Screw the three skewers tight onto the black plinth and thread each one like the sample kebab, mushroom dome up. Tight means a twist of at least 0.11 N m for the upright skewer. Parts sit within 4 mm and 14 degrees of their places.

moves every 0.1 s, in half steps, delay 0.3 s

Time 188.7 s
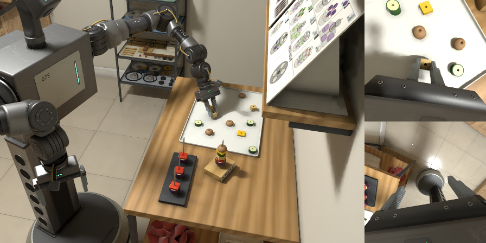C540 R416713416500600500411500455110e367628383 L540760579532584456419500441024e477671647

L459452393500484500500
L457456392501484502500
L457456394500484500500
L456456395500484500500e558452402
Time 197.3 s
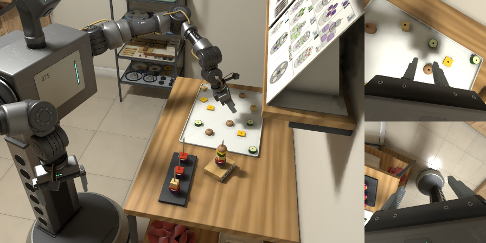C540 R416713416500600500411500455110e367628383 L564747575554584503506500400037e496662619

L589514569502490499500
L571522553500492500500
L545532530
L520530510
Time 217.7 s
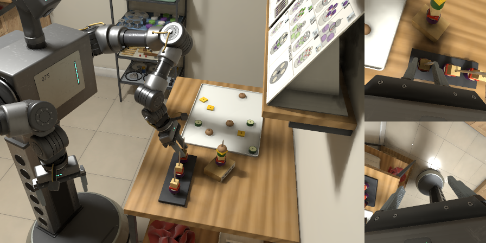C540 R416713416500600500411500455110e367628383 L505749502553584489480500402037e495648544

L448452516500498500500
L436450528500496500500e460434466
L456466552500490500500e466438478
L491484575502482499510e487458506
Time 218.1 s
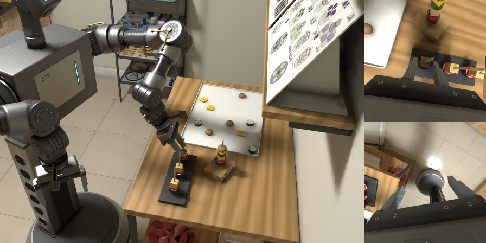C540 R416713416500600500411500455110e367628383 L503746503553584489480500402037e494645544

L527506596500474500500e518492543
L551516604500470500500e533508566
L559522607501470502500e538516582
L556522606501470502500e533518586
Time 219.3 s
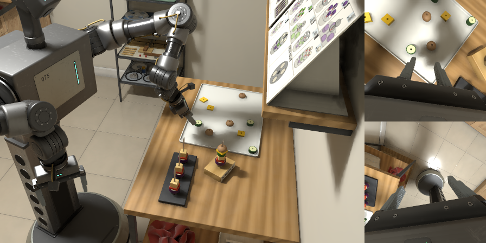C540 R416713416500600500411500455110e367628383 L516747553552584514526500404047e500642576

L503522507e504528509
Le502514504
hold
hold
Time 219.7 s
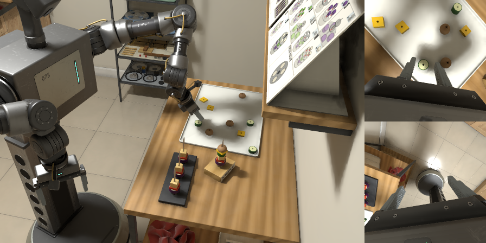C540 R416713416500600500411500455110e367628383 L522754566550584521538500408047e502650590

L500520500
L500540500e507544497
L498548501e508554503
L500536500e505546506
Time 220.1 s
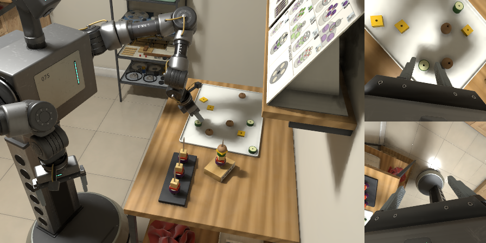C540 R416713416500600500411500455110e367628383 L523755566550584521538500408047e502652590

L499520503
hold
hold
L499498498500500500460
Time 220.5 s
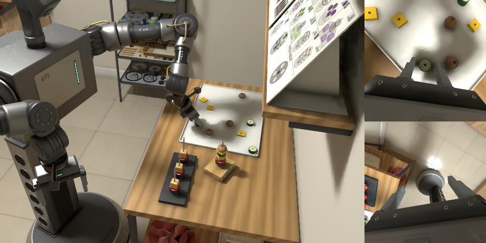C540 R416713416500600500411500455110e367628383 L522762566550584521538501408047e503660591

L499500498500498500460
L500500500500498500460
L500500500500500500466
L500496500
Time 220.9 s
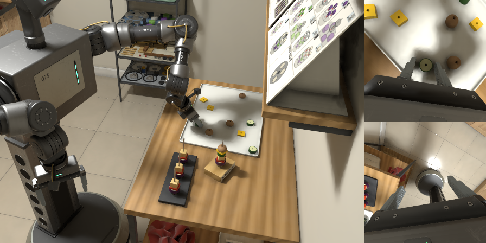C540 R416713416500600500411500455110e367628383 L522763566550584521538500408047e504661591

L499476498
L498452490500502500500
L489432463500506500500
L480424434500510500500
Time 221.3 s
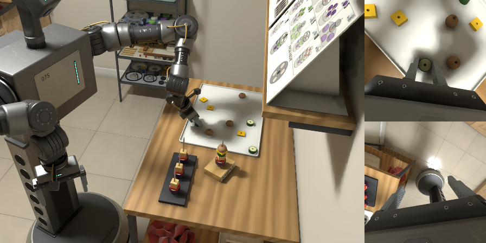C540 R416713416500600500411500455110e367628383 L522763566550584521539500408033e504661591

L473426409502514499500e490428408
L470436397502516499500e483424391
L467442392502518499500e477432394
L466444394500518500500e469434404
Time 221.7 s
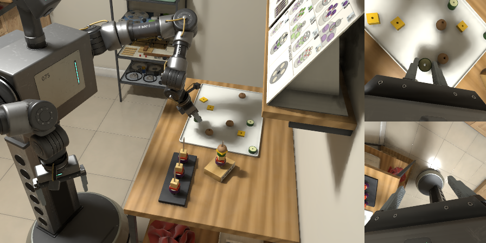C540 R416713416500600500411500455110e367628383 L520751560551584519535500406033e503652587

L467444396500518500500e460430408
L468442398500518500500e457436416
L467444396500518500500e459450431
L468446398498516501500e461458441
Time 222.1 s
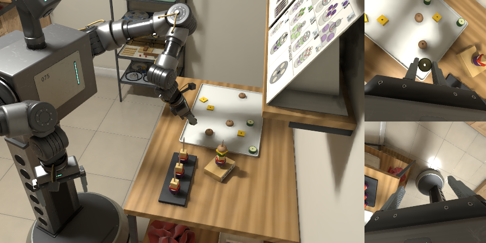C540 R416714415500600500411500455110e367628383 L514739539553584513524500403033e498639567

L473456409498514501500
L475468419500514500500
L476480414500516500500
L470492402500518500500
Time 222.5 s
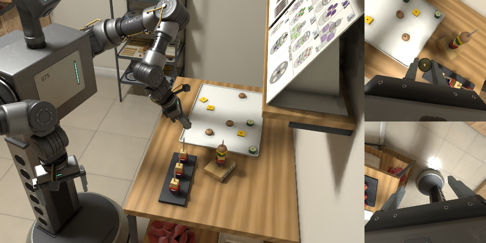C540 R416713416500600500411500455110e367628383 L508728519554584507512500401033e490628552

L466498388498518501500e464506428
L463498383500520500500e458508425
L462496381500520500500e455510426
L462498385500520500500e457514432
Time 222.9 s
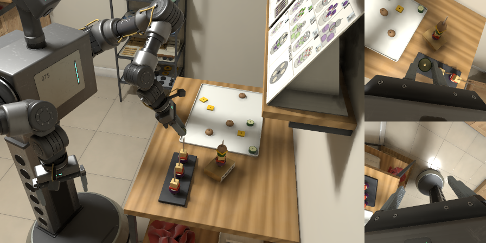C540 R416713416500600500411500455110e367628383 L502723502555584501502500400033e484626541

L469498400498518501500
L474498415497516499500
L481498440497510499500
L486500460500506500500
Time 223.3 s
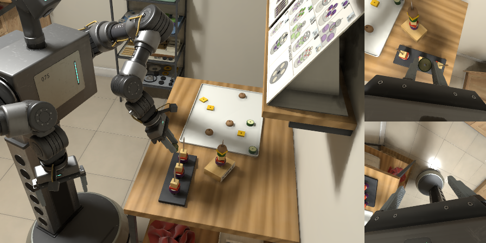C540 R416713415500600500411500455110e367628383 L495723479554584495489501401033e475628526

L493502481500504500500
L499504494
L501506502
L501504502
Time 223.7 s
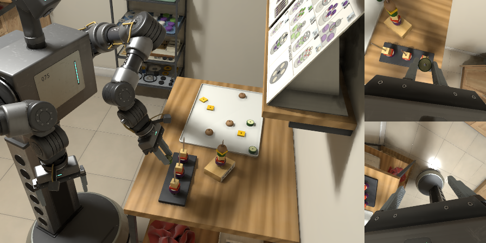C540 R416713416500600500411500455110e367628383 L491723465553584490481500402033e470630519

hold
hold
hold
L508502498
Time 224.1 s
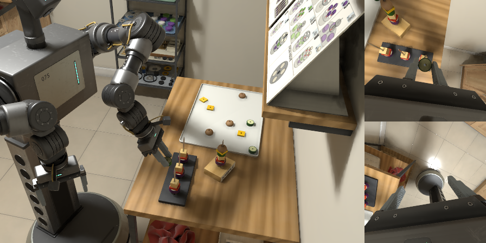C540 R416713416500600500411500455110e367628383 L491724464554584489480500402033e470631518

L521504497
L529504495
L529504495
L524504495
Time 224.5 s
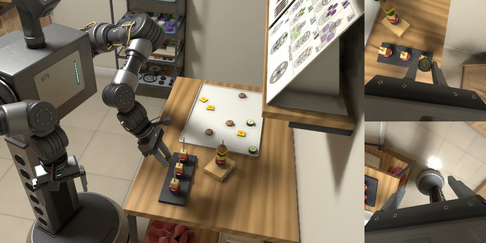C540 R416713416500600500411500455110e367628383 L491724464554584489480500402033e470631518

L518504496
L510506498
L504508500
L500512500
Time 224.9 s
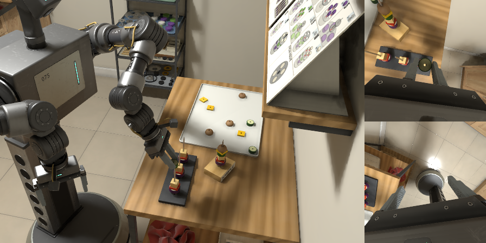C540 R416713416500600500411500455110e367628383 L497725463553584490480500402033e472633519

L500516500
L500526500
L501534502
L498548501e512540492
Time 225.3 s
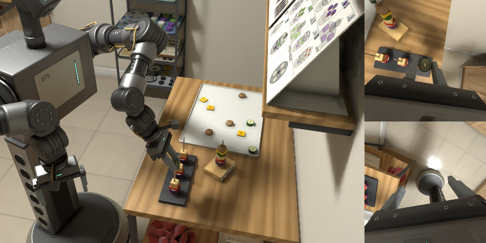C540 R416713416500600500411500455110e367628383 L497727463553584489480500402033e472634519

L498558501e516554492
L500562500
L500556500
L500540500
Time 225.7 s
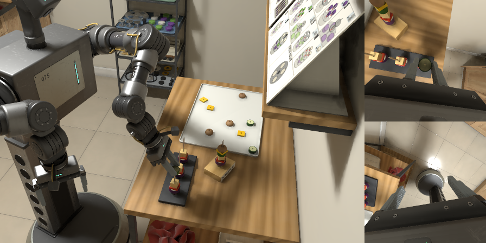C540 R416713416500600500411500455110e367628383 L497735463553584489480500402033e474639517

L498526501
hold
hold
hold
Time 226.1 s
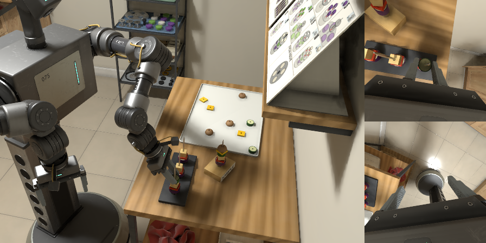C540 R416713416500600500411500455110e367628383 L498745463553584489480500402033e475649515

L500502500500500500514
L500502500500500500513
hold
hold
L498496501
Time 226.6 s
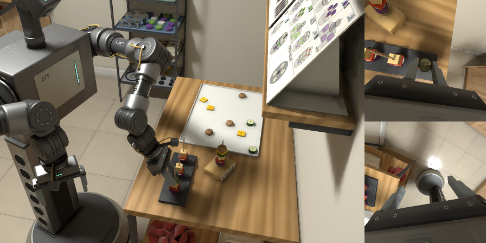C540 R416713416500600500411500455110e367628383 L497745463554584489480500402033e476650515

L486480504
L469462510
L447450518
L433450531500498500500
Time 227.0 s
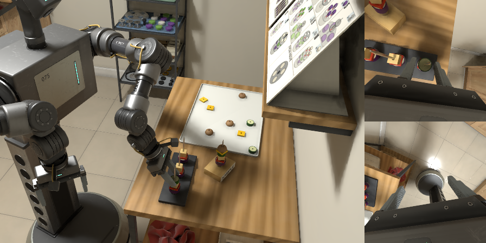C540 R416713416500600500411500455110e367628383 L497745463554584489480500402046e476650515

L449464557500496500500e496454515
L479482583500494500504e501448526
L511500605501492502500e520458544
L529508614501490502500e537476556
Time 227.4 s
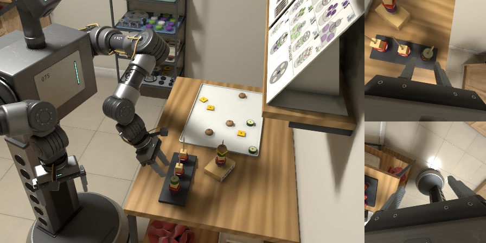C540 R416713416500600500411500455110e367628383 L487736467554584489481500402046e474643516

L537512617501490502500e548492566
L538512615500490500497e550496569
L540514614503490501500e549500572
L544512610503490501500e547500577
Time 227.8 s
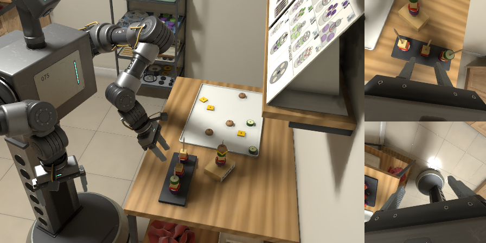C540 R416713416500600500411500455110e367628383 L489736487554584492486500401050e477635523

L558514601502490499500
L573512592500490500500
L588512580500490500500
L597512572500490500500
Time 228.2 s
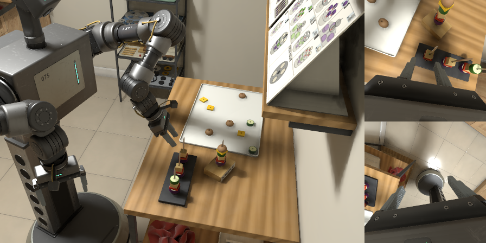C540 R416713416500600500411500455110e367628383 L497738509554584496492500400047e487635538

L599512566500490500500e539538617
L598512565500490500500e533542619
L599512566500490500500e527552615
L599512566499490498500e517548602
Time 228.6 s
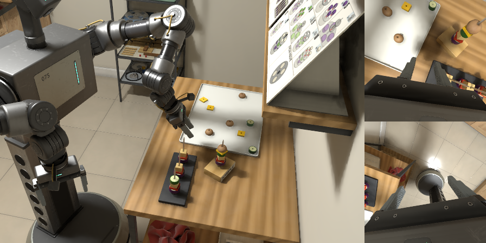C540 R416713416500600500411500455110e367628383 L515741524554584499499500400047e496638558

L599512566499490498500e512554596
L598510565499490498500e505548582
L600510564500490500500e501550574
L600510564500492500500
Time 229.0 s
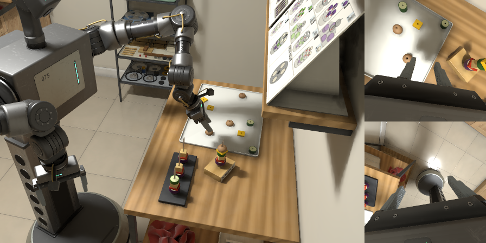C540 R416713416500600500411500455110e367628383 L534744537554584503506500400047e502647581

L598510563499492498500
L598510563499490498500
L598512563499490498500
L599512562499490498500
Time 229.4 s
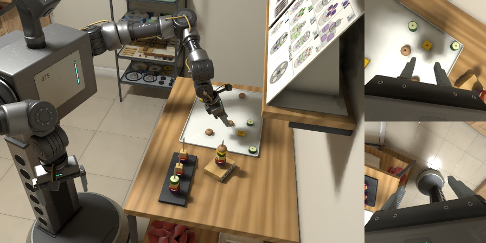C540 R416713416500600500411500455110e367628383 L554746550553584507512500401047e502657595

L594518560499492498500
L585522551499492498500
L557530533
L528532513e508536488
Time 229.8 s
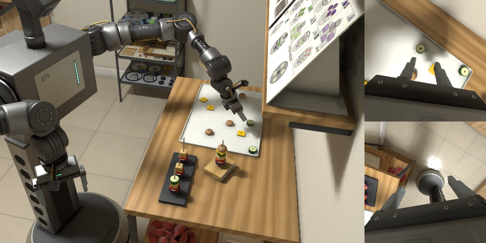C540 R416713416500600500411500455110e367628383 L573749563553584511519500402047e502661599

L509522500
L501508497
hold
hold
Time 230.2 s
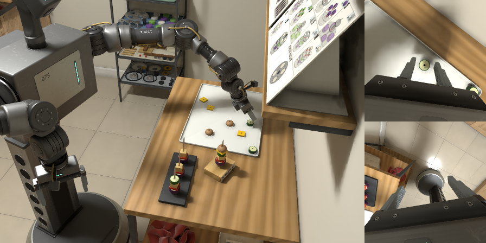C540 R416713416500600500411500455110e367628383 L583755569553584512522500402047e503668596

hold
hold
L499520498
L498540496
L497546497
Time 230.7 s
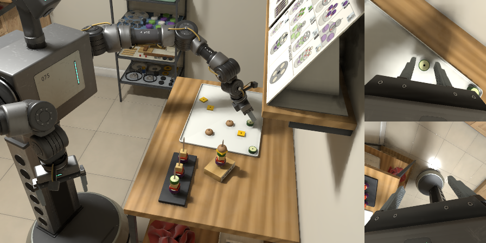C540 R416713416500600500411500455110e367628383 L583755569553584512522500402047e503669596

L499534498
L500518500
hold
hold
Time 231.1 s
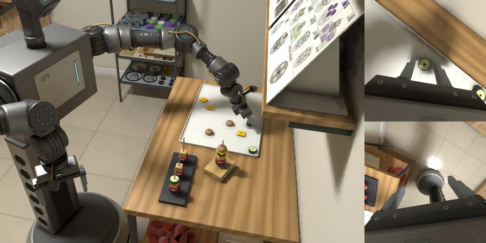C540 R416713416500600500411500455110e367628383 L583761569553584512522500402047e504673594

L500500500500500500460
L500500500500498500460
L500500500500500500460
L500498500500500500464
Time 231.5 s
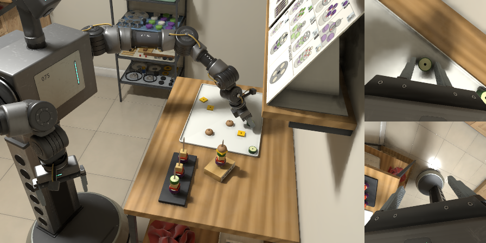C540 R416713416500600500411500455110e367628383 L583763569553584512522500402047e504675594

L500494500
L497476499
L492454493
L472438473500504500500
